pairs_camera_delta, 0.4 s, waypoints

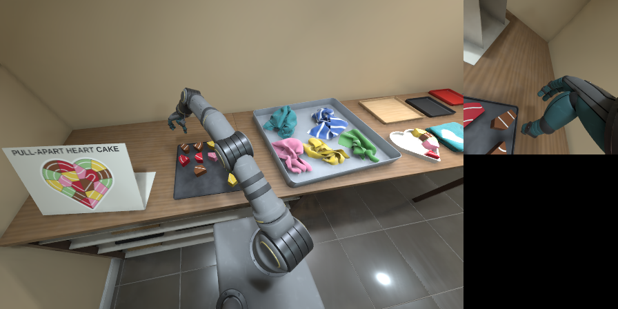R -257 -121 753, 0 62 78, -93 -30 23, 57, tips 12 4 105, 18 74 106, 3 74 105. Base. Head -10 52. Camera 677, 0 -62 -79

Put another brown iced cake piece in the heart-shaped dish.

position x=+0 y=+74 z=+95 rotation rx=+0.5 ry=+0.3 rz=+0.3 thumb thumb_x=+0 thumb_y=+0 thumb_z=+0 index index_x=-1 index_y=+0 index_z=+0 middle middle_x=+0 middle_y=+0 middle_z=+0 | base forward=+0 left=+0 turn_left=+0.0
